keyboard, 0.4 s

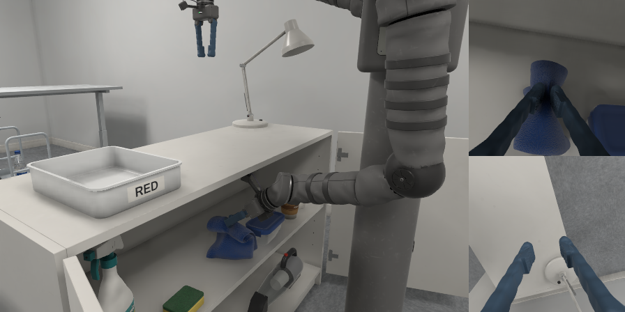R -106 -61 1276, 0 100 0, -73 0 69, 40. L -9 465 932, -63 62 47, 60 0 80, 9. Camera 1035, 0 26 97, 100 0 0

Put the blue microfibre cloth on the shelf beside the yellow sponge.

L> a33 f44 s45 k3 l3 x3
